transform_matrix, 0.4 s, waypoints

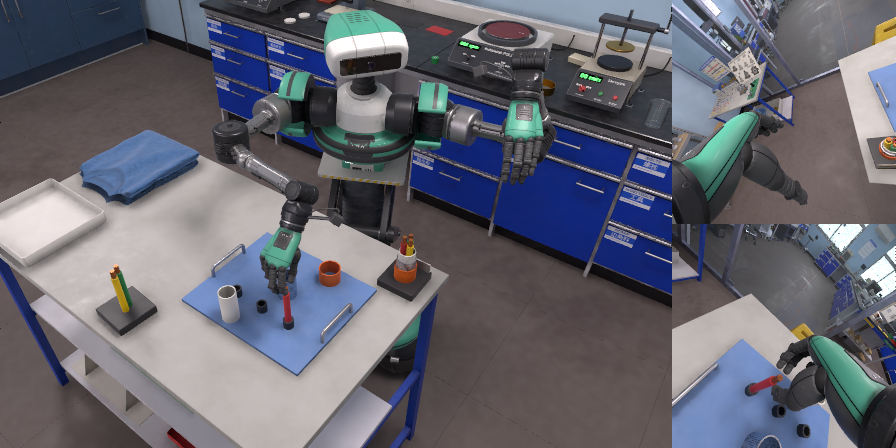R 664 -86 979, 3 -1 -100, 95 -30 4, 25, tips 15 26 124, 24 67 125, 7 66 125, -10 41 66, -22 40 59. L 460 380 1245, 0 0 -100, -100 0 0, 96, tips 15 12 123, 21 -106 124, 4 -106 125, -13 -107 122, -28 -104 102. Base. Camera 1548 201 1932, -75 -14 -64, -19 98 0
right matrix: 0.299 0.954 0.034 0.664 0.954 -0.298 -0.014 -0.086 -0.003 0.037 -0.999 0.979; gripper: 0.025; thumb: 0.015 0.026 0.124; index: 0.024 0.067 0.125; middle: 0.007 0.066 0.125; ring: -0.010 0.041 0.066; little: -0.022 0.040 0.059
left matrix: -0.001 -1.000 0.001 0.460 -1.000 0.001 -0.001 0.380 0.001 -0.001 -1.000 1.245; gripper: 0.096; thumb: 0.015 0.012 0.123; index: 0.021 -0.106 0.124; middle: 0.004 -0.106 0.125; ring: -0.013 -0.107 0.122; little: -0.028 -0.104 0.102
base: 0.000 0.000 0.000

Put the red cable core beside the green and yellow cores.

right matrix: 0.298 0.954 0.035 0.664 0.955 -0.298 -0.013 -0.086 -0.002 0.037 -0.999 0.968; gripper: 0.014; thumb: 0.015 0.030 0.124; index: 0.024 0.061 0.125; middle: 0.007 0.058 0.125; little: -0.021 0.040 0.059
